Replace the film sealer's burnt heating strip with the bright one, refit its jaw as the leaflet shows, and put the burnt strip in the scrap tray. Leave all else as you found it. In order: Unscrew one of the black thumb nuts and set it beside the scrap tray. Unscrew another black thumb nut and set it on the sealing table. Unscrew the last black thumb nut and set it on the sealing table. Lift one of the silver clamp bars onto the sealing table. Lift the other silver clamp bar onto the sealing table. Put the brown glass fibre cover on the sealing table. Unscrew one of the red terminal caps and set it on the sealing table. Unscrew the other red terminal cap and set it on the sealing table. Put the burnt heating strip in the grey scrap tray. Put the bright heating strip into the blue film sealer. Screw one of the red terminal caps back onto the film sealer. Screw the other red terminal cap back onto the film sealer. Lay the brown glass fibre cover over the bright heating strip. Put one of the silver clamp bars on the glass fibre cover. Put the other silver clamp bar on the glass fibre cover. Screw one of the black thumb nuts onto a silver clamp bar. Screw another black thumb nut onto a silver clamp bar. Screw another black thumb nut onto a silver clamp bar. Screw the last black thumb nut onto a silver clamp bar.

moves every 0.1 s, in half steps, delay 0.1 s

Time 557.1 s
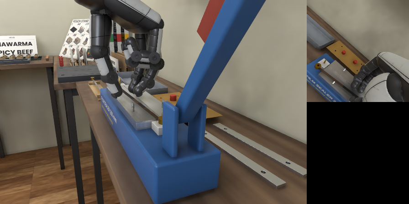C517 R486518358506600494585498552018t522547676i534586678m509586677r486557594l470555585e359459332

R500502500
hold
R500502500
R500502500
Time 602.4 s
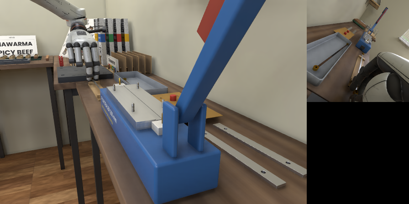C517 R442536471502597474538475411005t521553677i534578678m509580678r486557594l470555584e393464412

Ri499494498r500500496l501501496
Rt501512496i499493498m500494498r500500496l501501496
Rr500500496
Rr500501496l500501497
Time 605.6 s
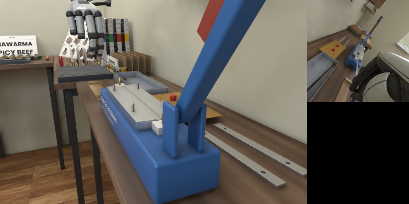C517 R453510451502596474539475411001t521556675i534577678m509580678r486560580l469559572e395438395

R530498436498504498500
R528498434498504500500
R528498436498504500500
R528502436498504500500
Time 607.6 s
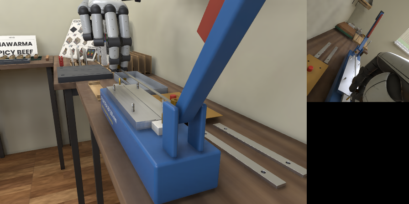C517 R480512392500596473529474408000t522558675i534575677m508580677r486561579l469559572e399419364

hold
hold
R500502500500504500500t499509497i499497499m500493497
R504506503500508500500
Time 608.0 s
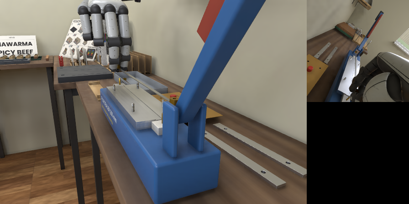C517 R480512392500596472529473408000t522558675i534575677m508580677r486561579l469559572e399419364

R504510503500508500500
R504510501500508500500t499508497i499497499m500494497
R502510498t499509497m500493497
R502508498t499505499i499499500m500495498
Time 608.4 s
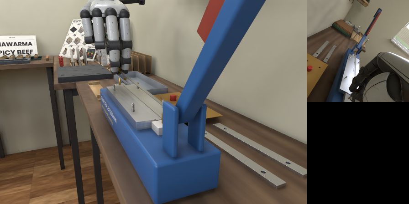C517 R481514393498596472524473407000t522558675i534575677m509580678r486561579l469559572e402421366

hold
hold
R498498498
hold
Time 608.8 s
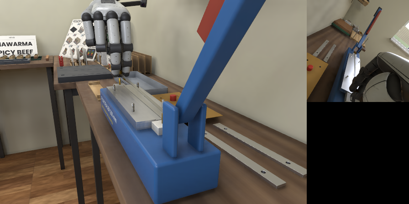C517 R482516393498596472523473406000t522558676i534576678m509581678r486561579l469559572e403422367

hold
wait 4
R498494498
R498488498
R498488498
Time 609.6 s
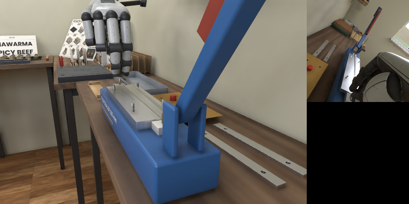C517 R482515393498596472523473406000t522558676i534576678m509581678r486561579l469559572e403421367

R496490497500502500500
R496494497500504500500
R498498498500504500500
R498504498
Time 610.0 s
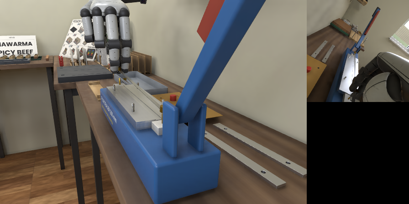C517 R481513393498596472522473406000t522558676i534576678m509581678r486561579l469559572e402421366

R498510498
R498508498
R500504498500502500500t498505498
hold
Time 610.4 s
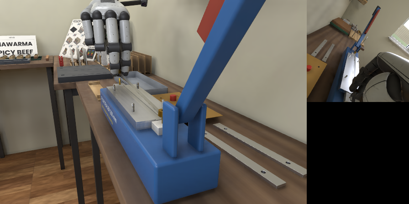C517 R481515393498596472521473406000t522558676i534576678m509581678r486561579l469559572e403422367

R500500498500502500500
R499500496
R499500496500502498500
hold
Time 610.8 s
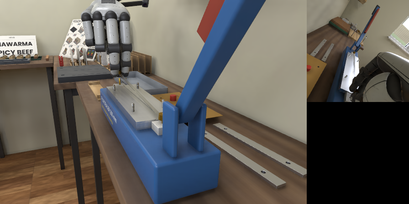C517 R482516393497596472520473406000t521557675i534576678m509581678r486561579l469559572e404422368

hold
hold
R498502498
R498506498
R498508498
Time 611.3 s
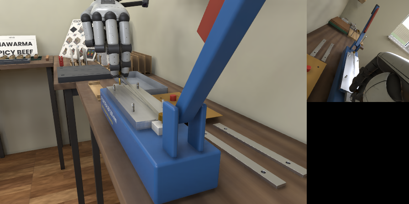C517 R482516393498596472519473406000t521557675i534576678m509581678r486561579l469559572e404422368

R498508498
R498508498
R498504498
R498502498
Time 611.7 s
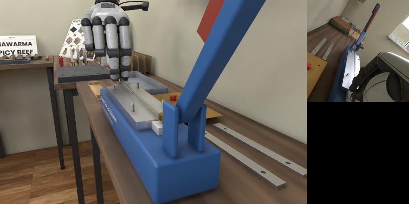C517 R481518393498596472519473406000t521557675i534576678m509580678r486561579l469559572e404423368

R500502498
R500502498
R498502498
R498502498
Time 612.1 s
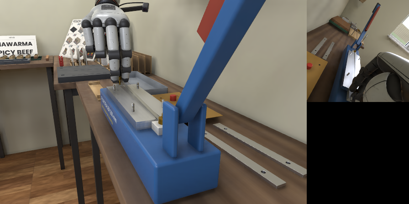C517 R482519393498596472519473406000t521557675i534576678m509580678r486561579l469559572e405423369

R498504498
R498504498
R498504498
hold
